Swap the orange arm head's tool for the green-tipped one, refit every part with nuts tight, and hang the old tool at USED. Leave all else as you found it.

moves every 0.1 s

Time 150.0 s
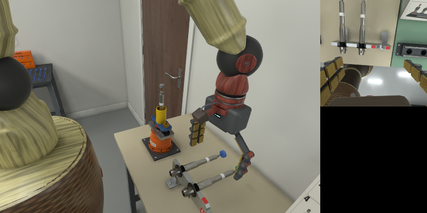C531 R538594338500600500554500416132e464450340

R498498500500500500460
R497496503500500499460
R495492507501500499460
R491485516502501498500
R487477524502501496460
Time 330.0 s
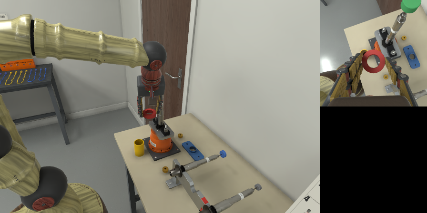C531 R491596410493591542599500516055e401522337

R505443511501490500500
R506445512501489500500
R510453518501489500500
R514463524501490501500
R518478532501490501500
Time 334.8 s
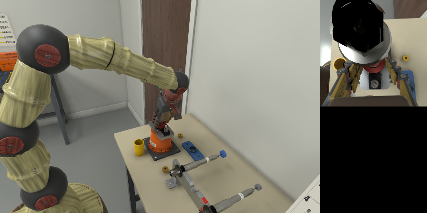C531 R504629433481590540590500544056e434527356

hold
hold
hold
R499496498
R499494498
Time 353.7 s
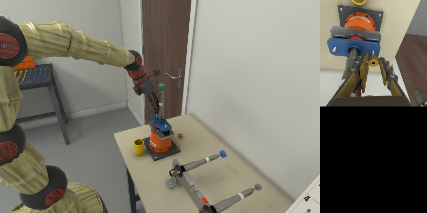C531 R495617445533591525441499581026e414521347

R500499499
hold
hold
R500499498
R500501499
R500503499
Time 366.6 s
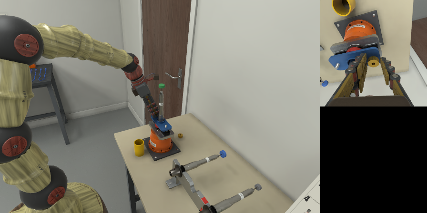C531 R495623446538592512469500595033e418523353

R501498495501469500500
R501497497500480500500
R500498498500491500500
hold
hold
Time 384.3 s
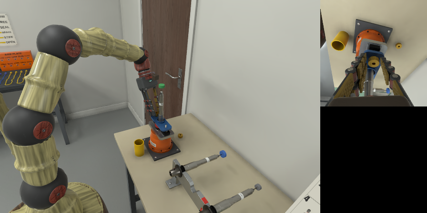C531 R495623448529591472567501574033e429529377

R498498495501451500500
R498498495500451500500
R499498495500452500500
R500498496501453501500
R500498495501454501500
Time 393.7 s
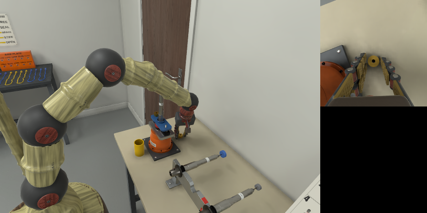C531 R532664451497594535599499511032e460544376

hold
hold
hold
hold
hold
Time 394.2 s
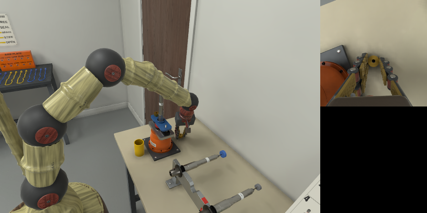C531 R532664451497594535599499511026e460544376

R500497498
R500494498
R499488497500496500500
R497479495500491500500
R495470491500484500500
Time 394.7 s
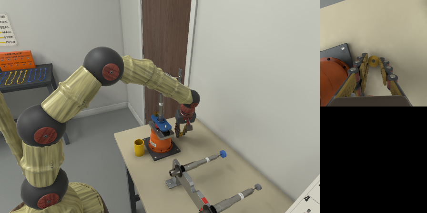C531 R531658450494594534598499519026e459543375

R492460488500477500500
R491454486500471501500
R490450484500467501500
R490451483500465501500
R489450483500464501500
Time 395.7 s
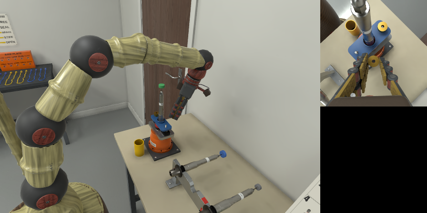C531 R519616431467594508520498598026e454535369

R479491470499470501500
R481498475499476501500
R484503483499483500500
R490504491500490500500
R494504497
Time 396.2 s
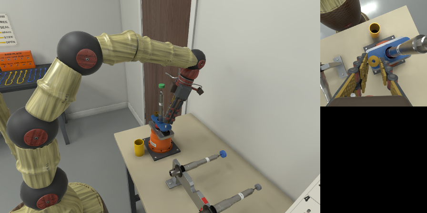C531 R511617423466594497488499599026e448532367

R498501500
R499500500
hold
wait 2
R499500499
R499502499
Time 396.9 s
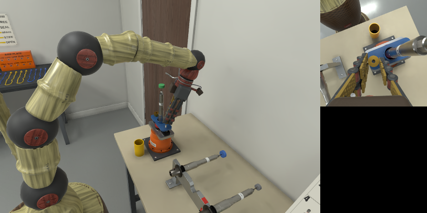C531 R510617423466594497489499599026e448532367

R499504499
R499506499
R499508498
R499508498
R500506498
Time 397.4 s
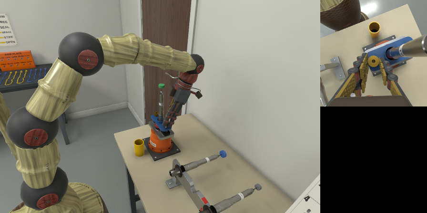C531 R510621423466594497489499599026e449533368

R500503499
hold
hold
R500500498500510500500
R500499497500522500500
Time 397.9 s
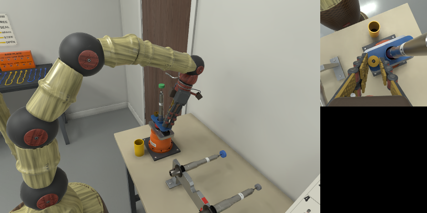C531 R510622423466594499493499600026e449533367

R500499496500536500500
R499499496500546500500
R499499495500551500500
R498499496499552500500
R497499496499552501500
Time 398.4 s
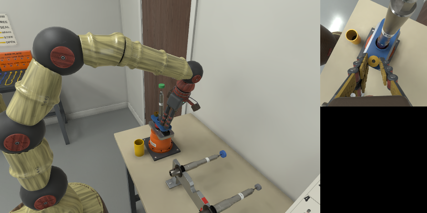C531 R510622422475594524566498575026e439528357

R497499497499552501500
R497499497499552501500
R496499498499552501500
R496499498500550501500
R496499498500548501500
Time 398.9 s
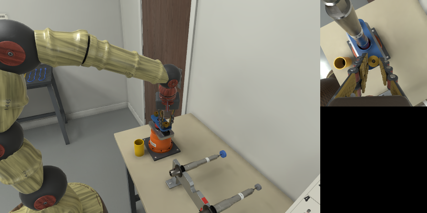C531 R509622421504594535600498492026e420524347

R497499499500546502500
R497499499500543502500
R497499499501541502500
R497499500501540501500
R497499500501540501500
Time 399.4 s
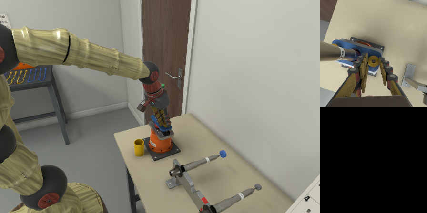C531 R507622422527594522566499425026e413523343

R498499500501536501500
R498499500501530501500
R499499499501520501500
hold
R499499498
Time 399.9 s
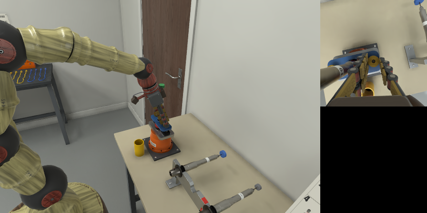C531 R507622422534594509527499404026e415523346

hold
R499499498501500501515
R499499498501500501507
hold
R499499498501499500500
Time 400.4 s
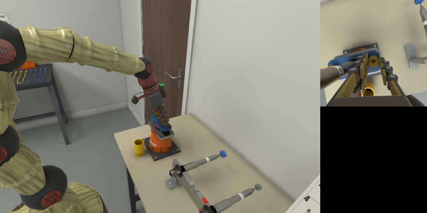C531 R507622422533594509527500404026e415523346

R499499498500497500500
R500498498500490500500
R501498497500481500500
R501498496501472500500
R501498496501465500500
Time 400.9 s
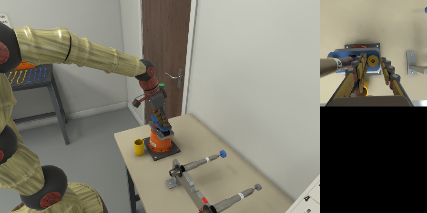C531 R507623422530594517550500413033e413523344

R502498497500461500500
R503498497500459500500
R502499498500459500500
R502499498500456500500
R502498498500453500500
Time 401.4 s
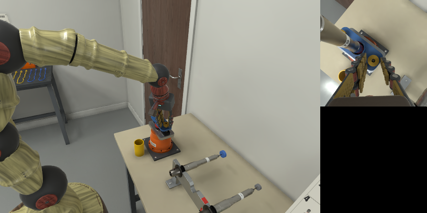C531 R508622421511594533595500467033e417523345

R503499498500450500500
R503499499500449500500
R503499500500448500500
R502499500500448500500
R502499500500448500500
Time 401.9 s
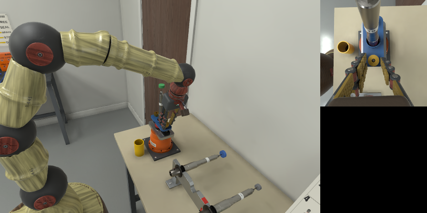C531 R510622421481594529584500554033e434526354

R501499501501448500500
R501499502501448500500
R500499502500448500500
R500499502500453500500
R498499502500463500500
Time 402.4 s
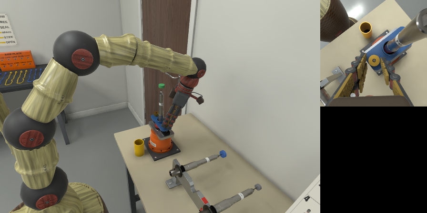C531 R511622423466594504509499600033e448532365

R498499501500477500500
R499498500500490500500
hold
R500498498501500500500
hold
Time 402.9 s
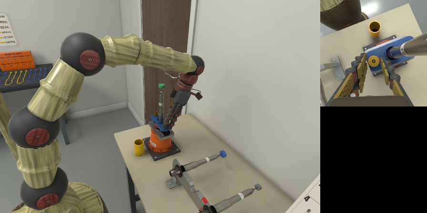C531 R510623423466594497488499599033e449533368

hold
R500499499500501500483
hold
R500498499500502500500
R499498499500504499500
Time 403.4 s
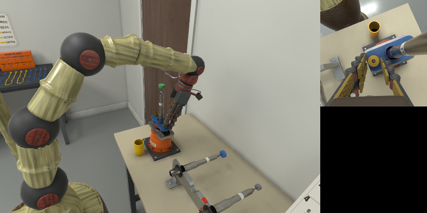C531 R511623423466594497489499599033e450533368

R499498498500512499500
R499498497500522500500
R499498496501535500500
R499498496501545500500
R498498496500551500500
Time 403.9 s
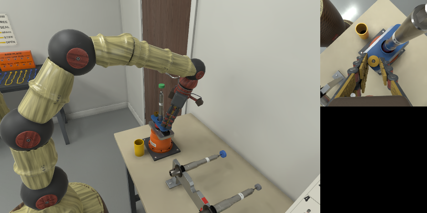C531 R510623422469594514536498593026e444530361

R498498496499552501500
R497498496499552501500
R497498497499551501500
R497498497499551502500
R496498498499551502500
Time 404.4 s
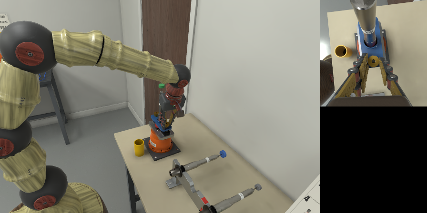C531 R509623421493594534596498527026e427525350

R496498498500550502500
R496498499500548502500
R497498499500545502500
R497498499501542502500
R497498499501541502500
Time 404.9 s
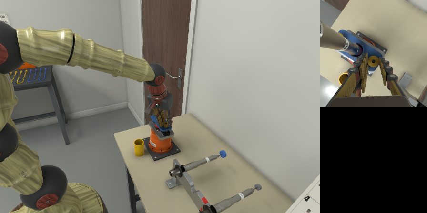C531 R508623421518594530588498452026e414523344

R497498500501540502500
R497498500501539501500
R498498500502535501500
R498498500502530501500
R498498499502520501500
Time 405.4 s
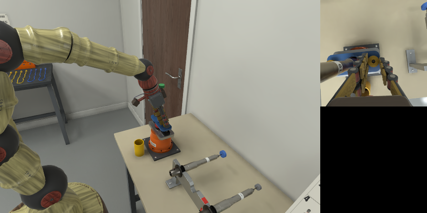C531 R507623422533594511534499406026e414523345

R499498499
hold
hold
R499498498501500501515
R499498498501499501507
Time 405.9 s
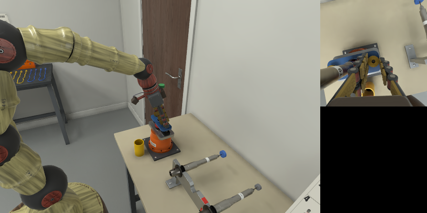C531 R507623422533594509526500403026e415523346

R499498498501498500500
R499498498501496500500
R499498497501488500500
R501499497500478500500
R502499496500469500500
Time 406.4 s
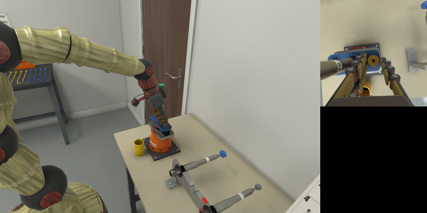C531 R507623422531594515542500409033e413523344

R502498497500463500500
R502498496500460500500
R502499497500459500500
R502499498500458500500
R502498498500455500500
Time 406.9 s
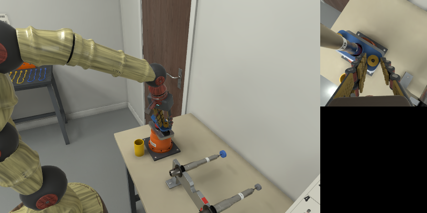C531 R508623421515594532590500457033e416523345

R502499498500452500500
R503499499500450500500
R503499499500448500500
R503498500500448500500
R502499500500448500500
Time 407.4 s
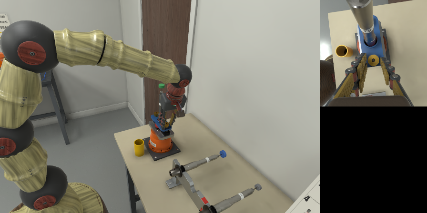C531 R510622421485594532590500543033e432525353

R501499501500448500500
R501499501500448500500
R501499502501448500500
R500499502501448500500
R499499502500456500500
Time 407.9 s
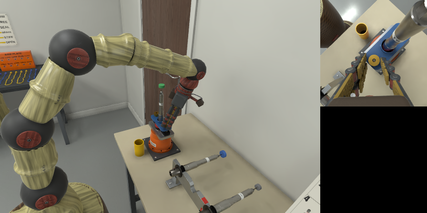C531 R511623422467594511529499596033e447531364

R498498502500467500500
R498498501500481500500
hold
R500499498
hold
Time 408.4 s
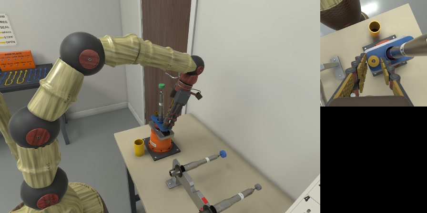C531 R510622423466594497488499599033e449532368

R500499499500500500483
hold
R499499499500501500500
R499499498500502500500
R500499498501503500500
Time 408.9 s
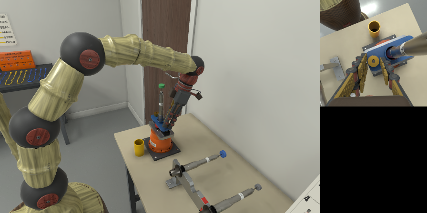C531 R510623423466594497489499599028e449533368

R500498498501510500500
R500498497500520500500
R500498496500533500500
R499498495500544500500
R499498495500550500500
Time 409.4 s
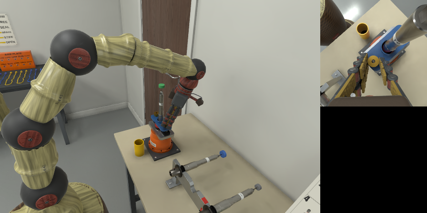C531 R510623422468594513533498594026e445530362

R498498495499551500500
R498498496499552501500
R497498496499552501500
R497498497499552501500
R496498497499552501500
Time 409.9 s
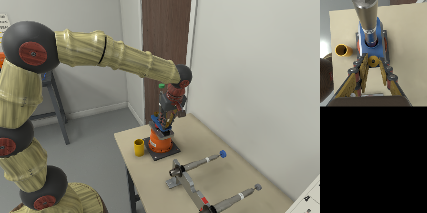C531 R509623421491594534595498530025e428525351

R496498498499550501500
R496498498500548502500
R497498498500545502500
R497498499501543501500
R497498499501542501500
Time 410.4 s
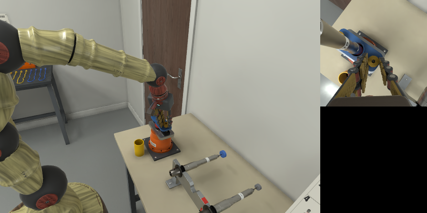C531 R508623421519594529586499449025e415523344

R497498500501541501500
R497498500501540501500
R498498500501536501500
R498498500501531501500
R499498499502522501500
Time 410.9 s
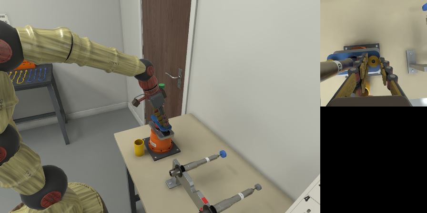C531 R507623422533594511535499406025e414523345

R499498499
hold
R499498498501500500500
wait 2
R499498498500499500514
R499498498500499500508
R499498498500498500500
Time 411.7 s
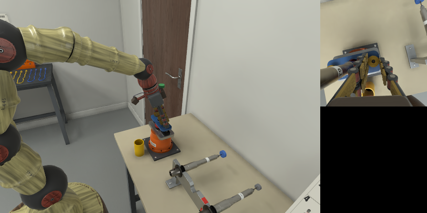C531 R507623422533594509527500404025e415523346

R499498498500496500500
R499498497500488500500
R500499496500478500500
R502499496500469500500
R502498497501463500500
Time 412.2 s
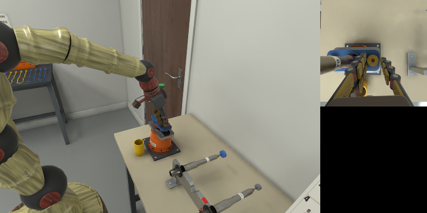C531 R507623421529594518552500415034e413523344

R502498497500460500500
R502499497500459500500
R502499498500458500500
R503499498500455500500e521505510
R503499498500452500500
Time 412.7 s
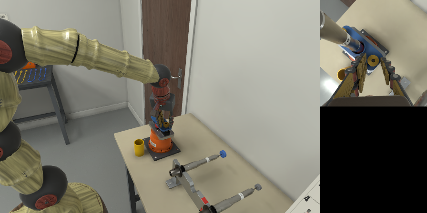C531 R508623421510594533596500472034e418523346

R503499499500450500500
R503498499500449500500
R502499500500448500500
R502499500501447500500
R501499501501448500500
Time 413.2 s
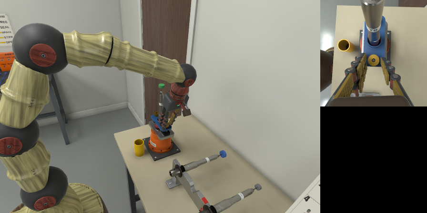C531 R510623421480594528581499559034e435527355

R501499501500448500500
R500499502500448500500
R500499503500448500500
R500498502500456500500
R499498502500467500500
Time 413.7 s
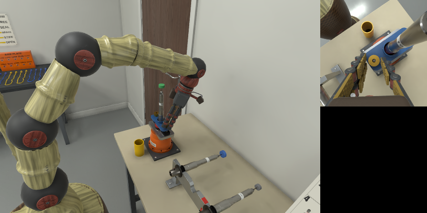C531 R511623423466594502505499600034e448532366

R498499500501481500500
hold
hold
hold
R500498499500501500482
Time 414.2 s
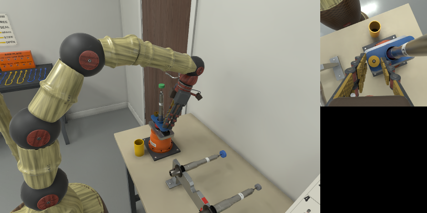C531 R510623423466594497488499599034e449533368

hold
R500498499500502500500
R500498499500504500500
R500499498500512500500
R500499497500522500500
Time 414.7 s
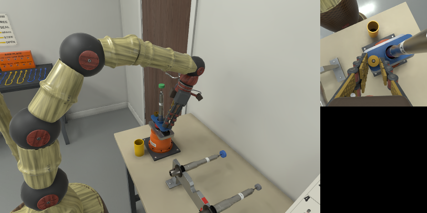C531 R511623423466594500496499600026e449533367

R499499496500536500500
R499499496500546500500
R498499496500551500500
R498499496499551500500
R497499497499551500500
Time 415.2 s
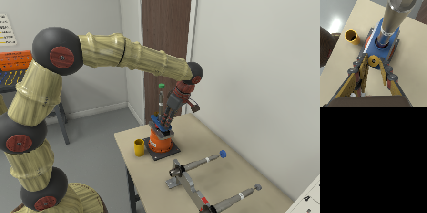C531 R510623422473594523561498579026e439528357

R497499497499551501500
R497499498499552501500
R497499498499551501500
R497499499499550501500
R497499499500548501500
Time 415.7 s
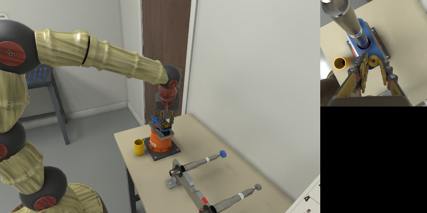C531 R509623421501594535600499500026e421524347

R497499499501545501500
R498499500501543501500
R498499500501541501500
R498499500501540501500
R498499500501540501500
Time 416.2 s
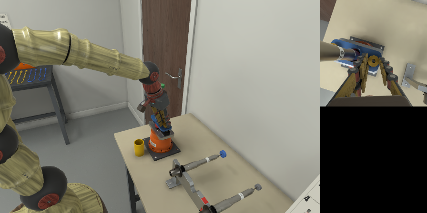C531 R507623422527594522565499424026e413523344

R499499500502536501500
R499499500502530501500
R500498499502520501500
R500498499
R500498498501502500500
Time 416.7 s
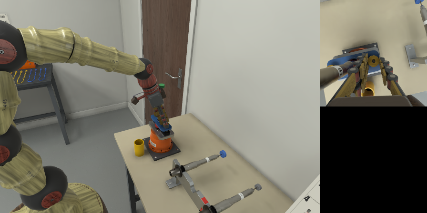C531 R507623422533594509527500404026e415523346

hold
hold
R500498498501500500514
R500498498501499500507
R500498498501498500500
R500498498500496500500
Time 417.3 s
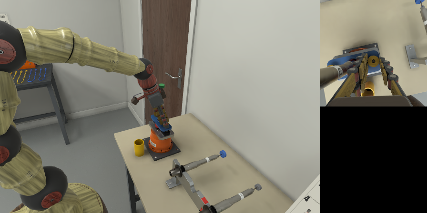C531 R507623422533594510527500404030e415523346

R500499497500488500500
R500499497500479500500
R501498496501470500500
R501497496501463500500
R502498496500460500500
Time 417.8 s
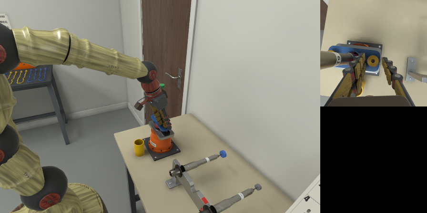C531 R507623421527594522563500423039e413523343

R502499497500459500500
R502499498500458500500
R503499498500455500500
R503498498500452500500
R503499499500450500500
